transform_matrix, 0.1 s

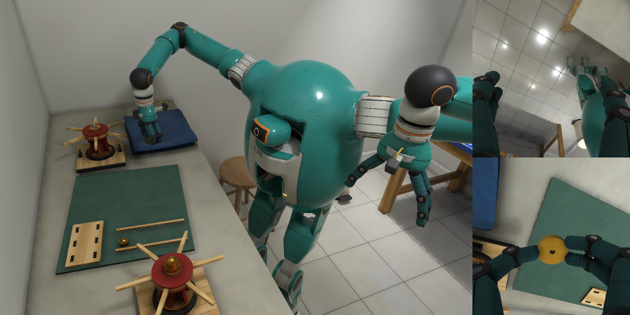R 287 -434 148, 0 4 -100, 13 99 4, 29, tips 0 -23 129, 12 23 130, -12 24 131. L 271 368 367, 0 0 -100, 0 -100 0, 126, tips 0 75 145, 12 -74 147, -12 -74 147. Base. Camera 848 466 792, -62 -54 -57, -67 74 4
right matrix: -0.992 0.128 0.001 0.287 0.128 0.991 0.039 -0.434 0.004 0.039 -0.999 0.148; gripper: 0.029; thumb: 0.000 -0.023 0.129; index: 0.012 0.023 0.130; middle: -0.012 0.024 0.131
left matrix: 1.000 0.001 0.000 0.271 0.001 -1.000 -0.001 0.368 0.000 0.001 -1.000 0.367; gripper: 0.126; thumb: 0.000 0.075 0.145; index: 0.012 -0.074 0.147; middle: -0.012 -0.074 0.147
base: 0.000 0.000 0.000

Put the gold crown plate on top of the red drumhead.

right matrix: -0.960 0.280 0.003 0.302 0.280 0.959 0.034 -0.475 0.007 0.034 -0.999 0.179; gripper: 0.012; thumb: 0.000 -0.011 0.124; index: 0.012 0.012 0.125; middle: -0.012 0.013 0.126
left matrix: 1.000 0.001 0.001 0.271 0.001 -1.000 -0.001 0.368 0.001 0.001 -1.000 0.367
